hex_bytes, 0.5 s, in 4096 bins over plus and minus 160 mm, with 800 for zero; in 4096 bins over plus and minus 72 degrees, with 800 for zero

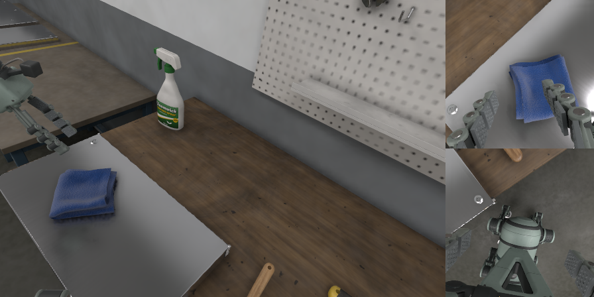R -116 334 14, 0 100 0, 4 0 -100, 116. L -319 401 464, 54 84 3, 22 -11 -97, 62. Camera 577, 7 64 76, 99 -11 0

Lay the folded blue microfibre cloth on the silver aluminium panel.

done
